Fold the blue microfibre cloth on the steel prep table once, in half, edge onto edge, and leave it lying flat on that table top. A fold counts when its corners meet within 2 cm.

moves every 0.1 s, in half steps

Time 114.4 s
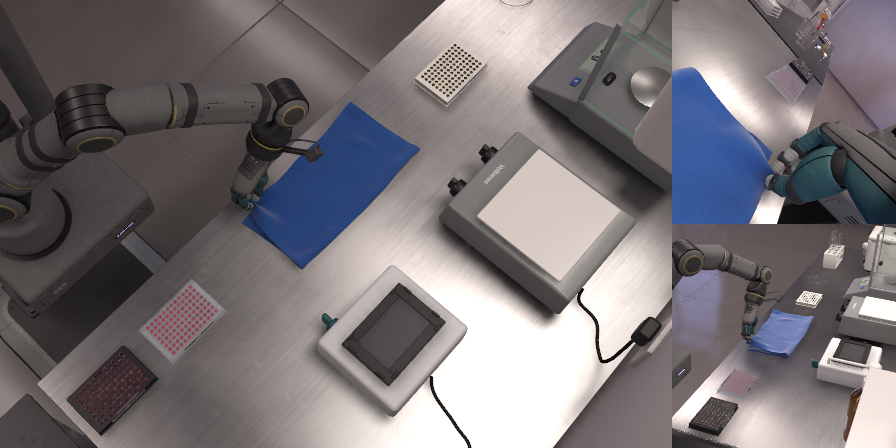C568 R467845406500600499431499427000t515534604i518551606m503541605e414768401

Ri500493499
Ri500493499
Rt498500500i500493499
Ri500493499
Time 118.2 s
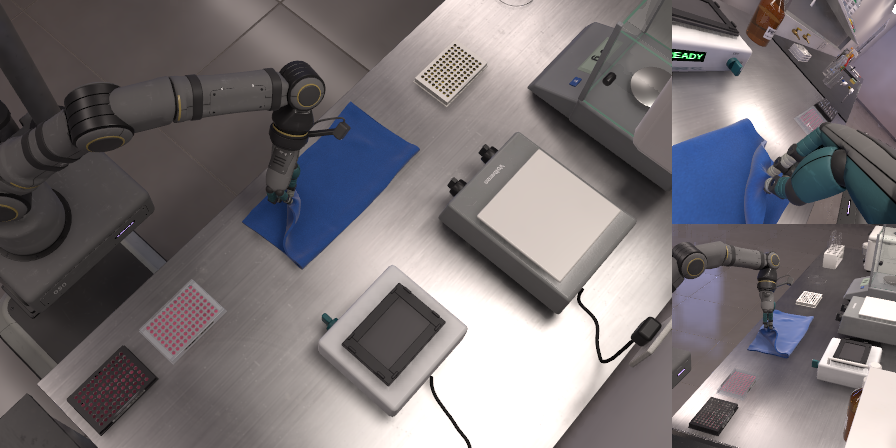C568 R483834402508600495453499412000t514532605i519544606m504539605e416770403

R534484485496480495500
R535486483496480495500
R536488486499482495500
R533488487499482495500
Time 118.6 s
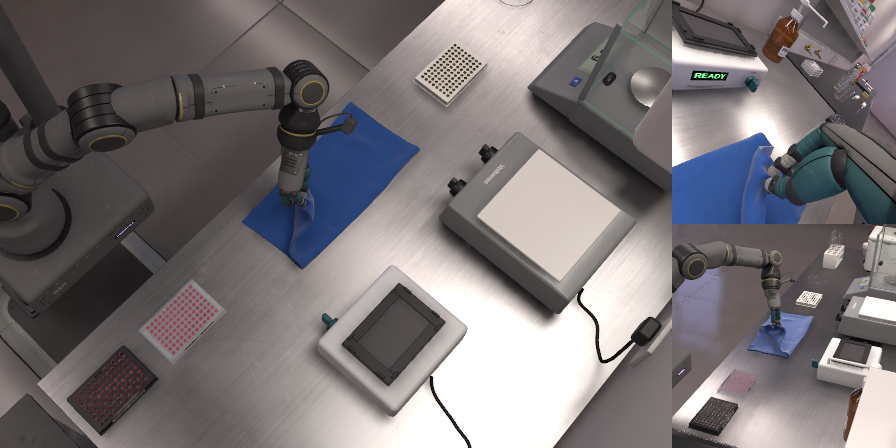C568 R489832400511599494463499407000t514532605i519544606m504539604e417772404

R530488488499484495500
R529490487498484496500
R528490488498486496500
R525492489498486496500
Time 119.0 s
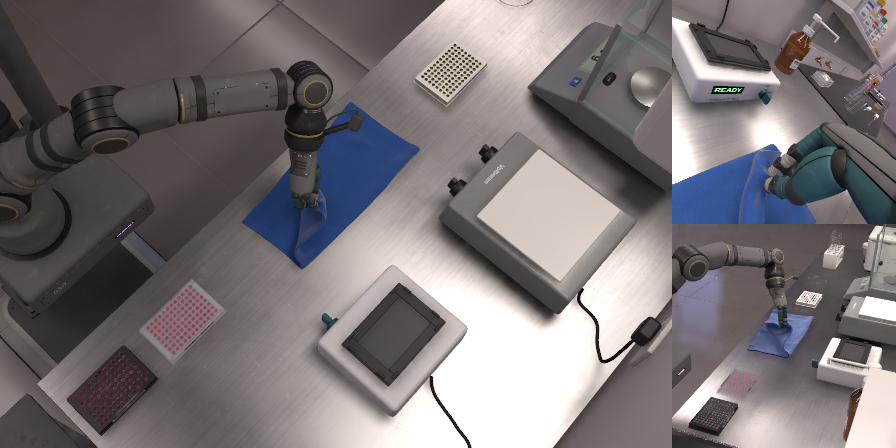C568 R494830398514599494471499404000t514532605i519544606m504539604e418773403

R522492490499488495500
R516494493
hold
hold
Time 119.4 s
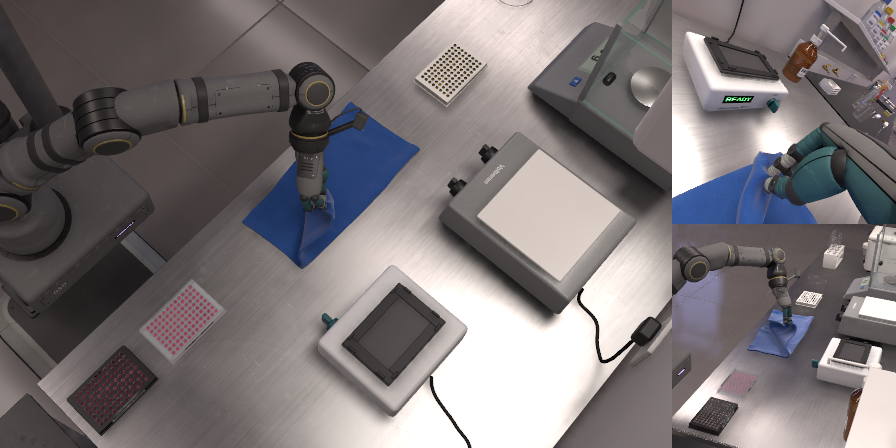C568 R497829397516599494476499403000t514532605i519544606m504539604e419773403

hold
R499498497
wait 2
R502500497500498500500
R509500493501496498500
R514500492499492497500
